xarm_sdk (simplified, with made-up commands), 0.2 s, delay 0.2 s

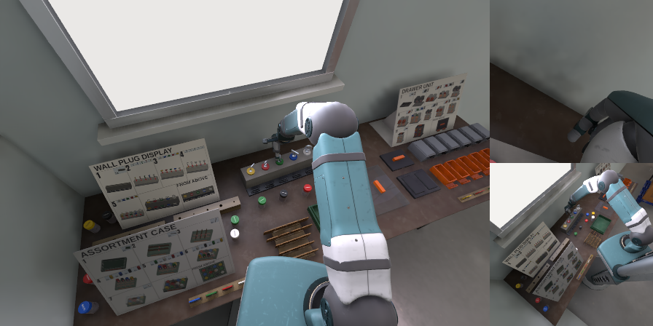R 650 183 101, -26 -7 -96, 93 26 -27, 34, tips 15 13 124, 15 80 125, 6 44 74. Base. Camera 12 189 909, 56 12 -82, 21 -98 0
arm.set_servo_cartesian([649.8, 182.8, 100.9, -164.5, 0.0, 105.7])
arm.set_gripper_position(297)
arm.move_thumb(15.4, 13.5, 124.1)
arm.move_index(15.0, 80.5, 125.5)
arm.move_middle(6.4, 43.5, 73.9)
base.move(0.0, 0.0, 0.0)

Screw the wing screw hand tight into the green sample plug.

arm.set_servo_cartesian([641.6, 178.1, 134.4, -170.1, 4.6, 114.9])
arm.move_thumb(15.1, 13.3, 124.3)
arm.move_index(15.3, 81.1, 124.8)
arm.move_middle(6.4, 43.6, 73.7)
